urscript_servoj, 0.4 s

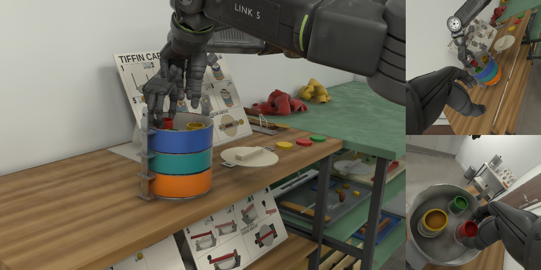R joints 68 7 -62 48 81 -64 -43, 639 15 149, 0 0 -100, 32 95 0, 33, tips 13 16 104, 20 61 105, 4 62 105, -9 36 47, -19 35 42. L joints 66 59 -57 98 96 -70 -28, 531 233 254, 0 0 -100, -48 88 0, 46, tips 13 -10 105, 20 -69 105, 6 -69 105, -8 -34 56, -18 -33 50. Torso joints 791. Base. Camera 366 941 414, 19 -94 -29, -98 -21 3
servoj([1.1889, 0.1303, -1.0742, 0.8326, 1.4177, -1.1137, -0.7469]) # right
rq_move(151) # right
set_thumb([0.013, 0.016, 0.104]) # right
set_index([0.020, 0.061, 0.105]) # right
set_middle([0.004, 0.062, 0.105]) # right
set_ring([-0.009, 0.036, 0.047]) # right
set_little([-0.019, 0.035, 0.042]) # right
servoj([1.1519, 1.0253, -1.0018, 1.7099, 1.6729, -1.2234, -0.4875]) # left
rq_move(109) # left
set_thumb([0.013, -0.010, 0.105]) # left
set_index([0.020, -0.069, 0.105]) # left
set_middle([0.006, -0.069, 0.105]) # left
set_ring([-0.008, -0.034, 0.056]) # left
set_little([-0.018, -0.033, 0.050]) # left
set_torso([0.791])
set_base([0.000, 0.000, 0.0000])

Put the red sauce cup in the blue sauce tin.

servoj([1.1861, 0.1282, -1.0741, 0.8289, 1.4175, -1.1108, -0.7505]) # right
rq_move(198) # right
set_thumb([0.013, 0.031, 0.101]) # right
set_index([0.020, 0.054, 0.103]) # right
set_middle([0.004, 0.055, 0.103]) # right
set_little([-0.018, 0.035, 0.042]) # right
set_little([-0.017, -0.033, 0.050]) # left
set_base([0.000, 0.000, 0.0003])
